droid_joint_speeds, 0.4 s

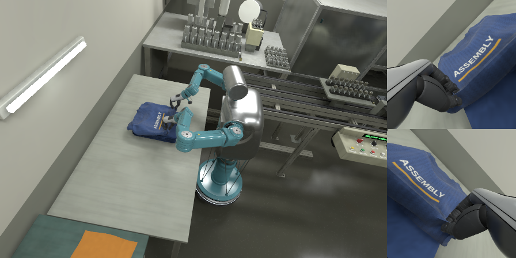R joints 96 40 -87 127 45 -87 83, 506 -116 121, 8 0 -100, 99 6 8, 0, tips 18 38 124, 17 53 124, 4 48 126. L joints 114 35 -106 125 51 -78 97, 505 100 120, 8 -1 -100, -100 3 -8, 2, tips 15 -34 125, 22 -50 126, 4 -52 126. Torso joints 222. Base. Camera 308 1096 1219, 1 -69 -73, -98 -15 13

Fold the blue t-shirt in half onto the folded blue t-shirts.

[-0.04, 0.02, -0.04, 0.08, -0.14, -0.01, 0.07, 0.99, 0.000, 0.000, 0.000, 0.000, 0.000, 0.000, 0.000, 0.000, 0.000, -0.03, 0.00, -0.03, 0.08, -0.14, -0.04, 0.10, 1.00, 0.000, 0.000, 0.000, 0.000, 0.000, 0.000, 0.000, 0.000, 0.000, 0.000, 0.000, 0.000, 0.000]
